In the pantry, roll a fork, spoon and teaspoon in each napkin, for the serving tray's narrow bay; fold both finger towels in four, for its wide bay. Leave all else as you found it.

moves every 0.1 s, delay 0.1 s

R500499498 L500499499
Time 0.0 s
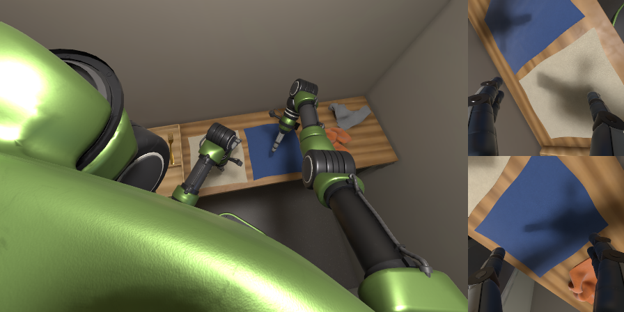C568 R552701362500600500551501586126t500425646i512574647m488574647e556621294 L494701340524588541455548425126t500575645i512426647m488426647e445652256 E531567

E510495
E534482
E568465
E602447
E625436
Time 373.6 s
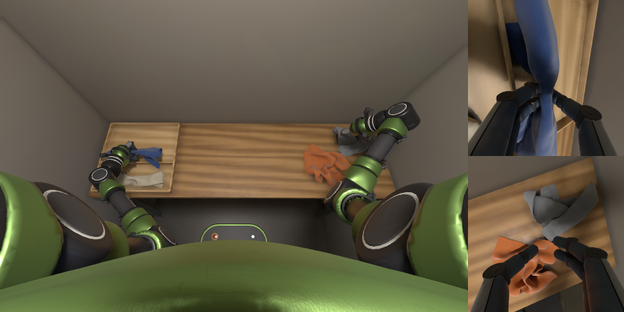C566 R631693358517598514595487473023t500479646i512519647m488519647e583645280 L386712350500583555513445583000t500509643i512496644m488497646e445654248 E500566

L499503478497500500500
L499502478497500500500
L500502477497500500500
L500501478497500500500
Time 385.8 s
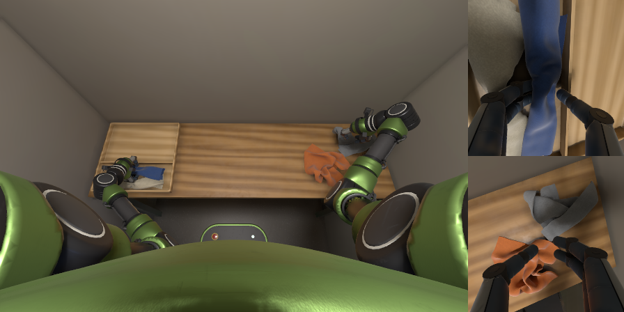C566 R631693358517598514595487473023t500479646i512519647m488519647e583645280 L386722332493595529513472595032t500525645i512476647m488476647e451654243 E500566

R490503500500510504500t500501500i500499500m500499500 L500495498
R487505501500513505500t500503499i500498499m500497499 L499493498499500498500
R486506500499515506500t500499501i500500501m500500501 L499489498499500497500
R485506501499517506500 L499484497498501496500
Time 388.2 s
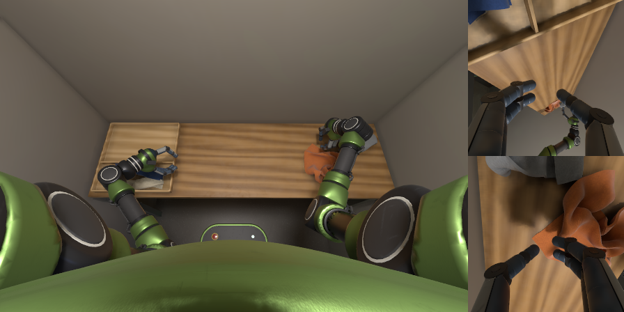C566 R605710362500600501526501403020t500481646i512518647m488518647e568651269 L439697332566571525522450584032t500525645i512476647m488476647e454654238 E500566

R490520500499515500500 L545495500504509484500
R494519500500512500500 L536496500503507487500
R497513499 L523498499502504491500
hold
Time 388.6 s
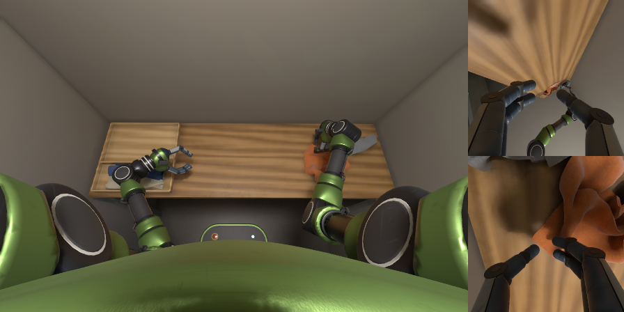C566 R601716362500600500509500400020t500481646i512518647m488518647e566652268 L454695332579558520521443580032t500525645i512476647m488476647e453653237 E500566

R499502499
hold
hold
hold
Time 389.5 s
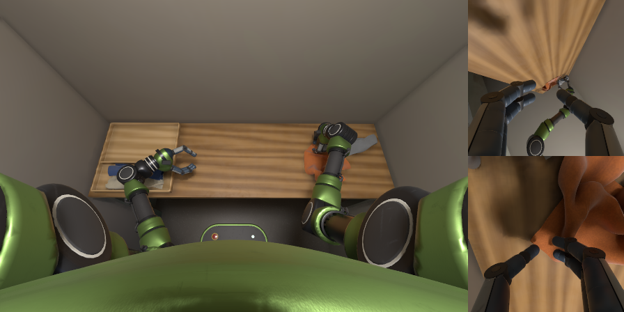C566 R601719362500600500506500400020t500481646i512518647m488518647e566652267 L457695332582554520519442579032t500525645i512476647m488476647e453653237 E500566

R500513500
R500511499
R501509499
hold
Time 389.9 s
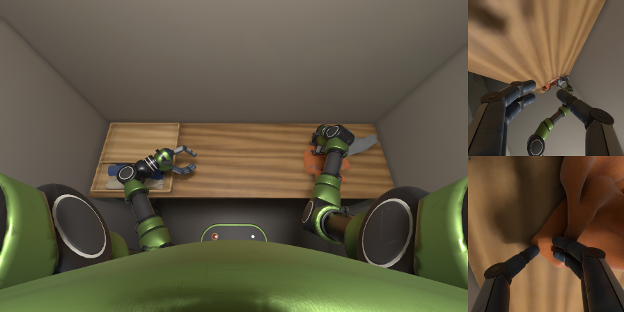C566 R600724362500600500506500400020t500481646i512518647m488518647e566652268 L457695332582554520519442579032t500525645i512476647m488476647e453653237 E500566

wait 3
Ri500500499m500500499
R500501499
R500502499
hold
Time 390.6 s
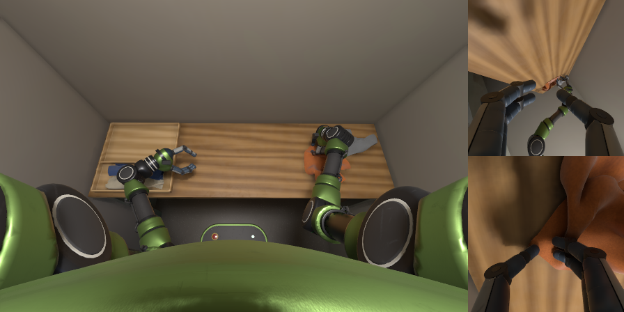C566 R601725362500600500506500400019t500481646i512518646m488518646e566652268 L457695332582554520519442579032t500525645i512476647m488476647e453653237 E500566

R500502499
Rt500499500
hold
Ri500500501m500501501
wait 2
Rt500504500i500495500m500496500
R500502499m500495500
Rt500504500i500495500
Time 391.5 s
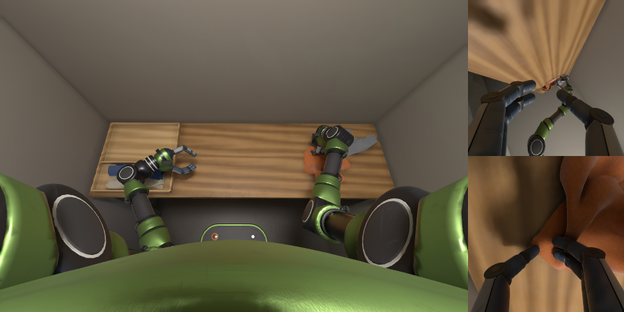C566 R601725363500600500506500400017t500482645i512516647m488517646e566652269 L458695332582554520519442579032t500525645i512476647m488476647e453654237 E500566

Rt500504500i500495500m500495500
R499502499t500504500i500495500m500495500
Rt500504500i500495500
R499503499t500504500i500495500m500495500
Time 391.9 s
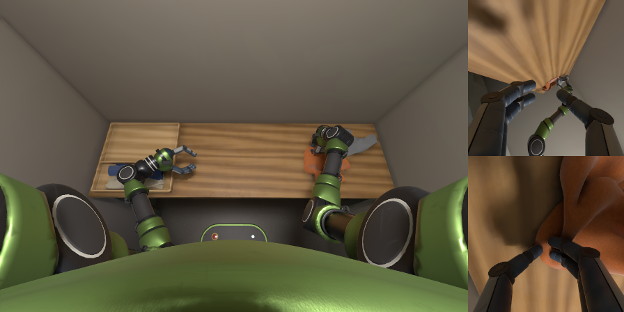C566 R601725363500600500506500400007t500487645i512511647m488511646e566652269 L457695333582554520519442579032t500525645i512476647m488476647e453654237 E500566

Rt500504500i500495500m500496500
Rt500504500i500495500m500496500
R500502499t500505500i500495500m500495500
Rt500500499i500494500
Rt500500499i500499499m500494499
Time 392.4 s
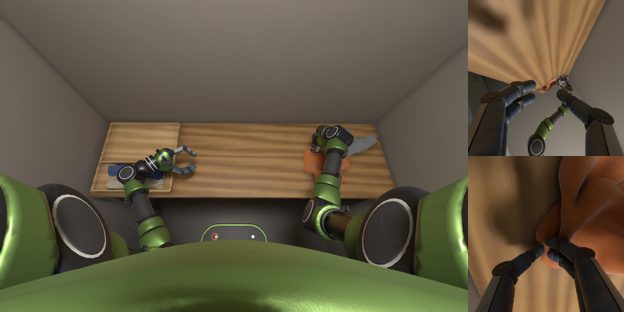C566 R601725363500600500506500400001t500489646i512507648m488508647e566652269 L458695333582554520519442579032t500525645i512476647m488476647e453654237 E500566

Rt500505498i500496498m500496498
Rt500509497i500494497m500495497
Rt500511496i500492497m500494497
hold
R499502498t500512495i500491496m500492496
R499499497t500518492i500486494m500487494
R499495497t500521490i500484492m500484493
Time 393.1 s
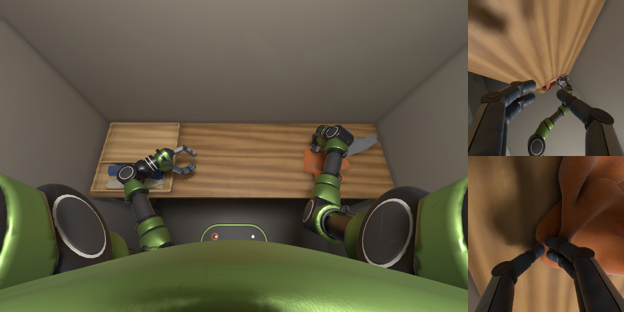C566 R601725363500600500506500400000t500490646i512507647m488507647e566652269 L458695333582554520519442579032t500525645i512476647m488476647e453654237 E500566

R499489496500499500500
R499483496
R499479496500498500500
R499478496m500484492
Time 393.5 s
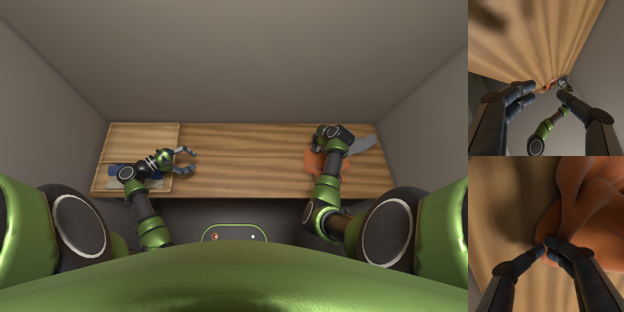C566 R600722362500600500506500400000t500490646i512506647m488508647e565652267 L457695332582554520519442579032t500525645i512476647m488476647e453653237 E500566

R499481496500498500500
R499485497
R499490498
hold
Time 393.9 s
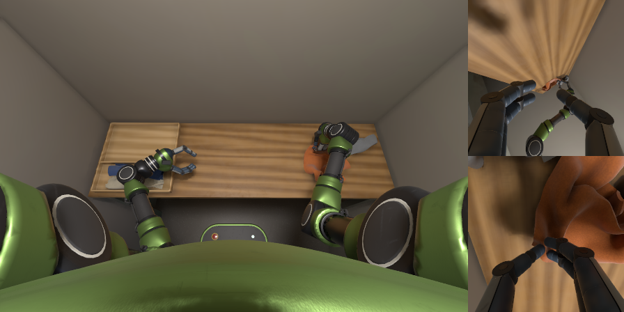C566 R600716361500600501508501400000t500490646i512506647m488508647e565652266 L457695332582554520519442579032t500525645i512476647m488476647e453653237 E500566

hold
hold
hold
R497491499502498502500
R493482498505496503500
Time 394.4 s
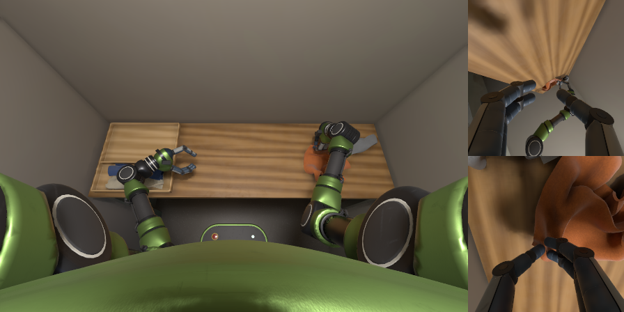C566 R600715361500600500509500400000t500490646i512506647m488508647e565652266 L457695332582554520519442579032t500525645i512476647m488476647e453653237 E500566

R488469496509492505500
R484460494513490507500
R481453493515488509500
R480450493516487510500
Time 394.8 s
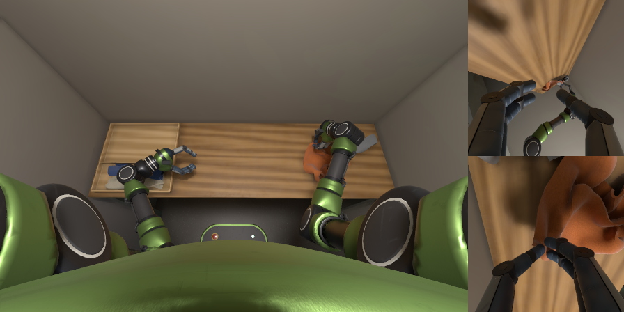C566 R597708360496600508515508401000t500490646i512506647m488508647e563653262 L457695332582554520519442579032t500525645i512476647m488476647e453653236 E500566

R479449493516487510500
R478449494517487509500t500512493m500490495
R476449494516487509500
R473449493516487509500
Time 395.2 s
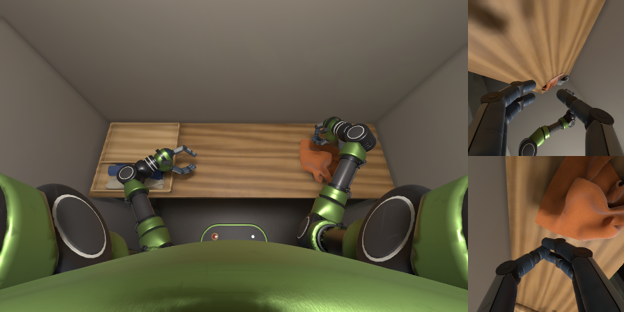C566 R591692359484596524526527407000t500498643i512502645m488502645e561654256 L457695332582554520519442579032t500525645i512476647m488476647e453653237 E500566

R468451493515487510500
R464454493514488510500
R461456493513488509500
R459457493512489509500
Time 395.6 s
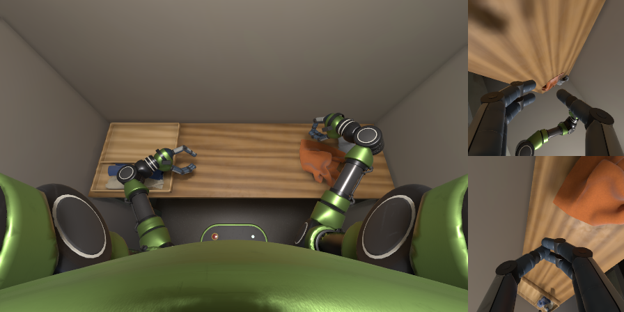C566 R581677358471588536534545418000t500498642i512502645m488502645e559654252 L457695332582554520519442579032t500525645i512476647m488476647e453653237 E500566

R459458493512489509500
R458459493511489509500
R458458494512489509500
R458458494512489509500
